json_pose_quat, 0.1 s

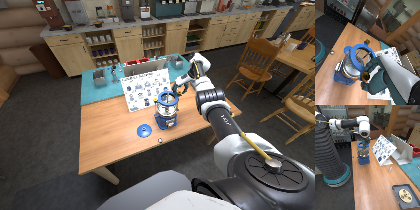R 552 -431 287, 0 0 -100, 37 93 0, 35, tips 15 22 124, 24 72 125, 6 71 125, -10 40 66, -21 39 59. Base. Head -25 48. Camera 64 -39 839, 61 -28 -75, -42 -91 0
{"arm": {"position": [0.552, -0.431, 0.287], "rotation": [0.001, 0.186, 0.982, 0.002], "gripper": 0.035, "thumb": [0.015, 0.022, 0.124], "index": [0.024, 0.072, 0.125], "middle": [0.006, 0.071, 0.125], "ring": [-0.010, 0.040, 0.066], "little": [-0.021, 0.039, 0.059]}, "base": [0.000, 0.000, 0.000], "head": [-0.435, 0.838]}

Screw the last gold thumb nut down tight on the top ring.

{"arm": {"position": [0.552, -0.431, 0.286], "rotation": [0.001, 0.190, 0.982, 0.003], "gripper": 0.017, "thumb": [0.015, 0.033, 0.124], "index": [0.024, 0.061, 0.125], "middle": [0.006, 0.060, 0.125]}, "head": [-0.432, 0.839]}
